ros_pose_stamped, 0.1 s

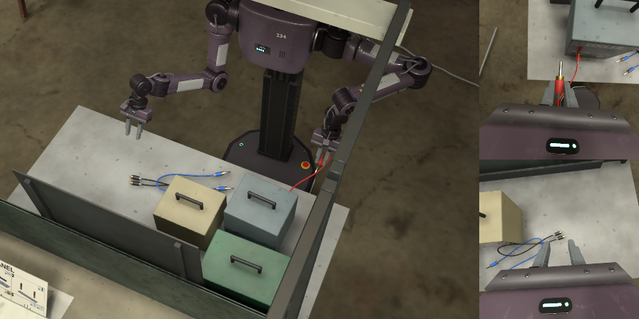R 545 -399 267, 50 -5 -86, -7 -100 1, 36. L 407 310 278, 34 -4 -94, -9 -100 1, 17. Base. Camera 1552 417 2046, -50 -19 -85, -36 93 0
right_pose: {position: {x: 0.5449, y: -0.3989, z: 0.2674}, orientation: {x: 0.965, y: -0.033, z: 0.260, w: 0.016}}
right_gripper: {position: 0.0356}
left_pose: {position: {x: 0.4074, y: 0.3097, z: 0.2785}, orientation: {x: 0.983, y: -0.046, z: 0.175, w: 0.011}}
left_gripper: {position: 0.0166}
base: {forward: 0.0000, left: 0.0000, turn_left: 0.000}

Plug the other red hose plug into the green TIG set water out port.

right_pose: {position: {x: 0.5435, y: -0.4043, z: 0.2660}, orientation: {x: 0.965, y: -0.033, z: 0.260, w: 0.014}}
left_pose: {position: {x: 0.4061, y: 0.3042, z: 0.2807}, orientation: {x: 0.984, y: -0.046, z: 0.175, w: 0.009}}
left_gripper: {position: 0.0004}
base: {forward: 0.0050, left: 0.0057, turn_left: -0.001}
